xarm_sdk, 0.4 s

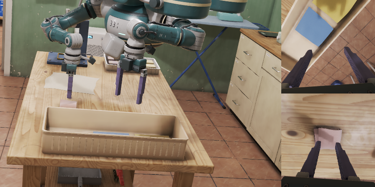R 256 -120 70, 0 0 -100, 73 69 0, 36. L 392 282 227, 0 0 -100, 0 100 0, 80. Camera 1497 1075 752, -78 -52 -35, -60 79 14
right.set_servo_cartesian([256.2, -120.1, 69.5, -179.9, 0.0, 133.3])
right.set_gripper_position(386)
left.set_servo_cartesian([392.4, 281.6, 227.0, -180.0, 0.0, -180.0])
left.set_gripper_position(850)

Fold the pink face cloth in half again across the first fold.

right.set_servo_cartesian([259.0, -122.0, 45.5, -180.0, 0.1, 133.2])
left.set_servo_cartesian([392.5, 281.6, 227.0, -180.0, 0.0, -180.0])
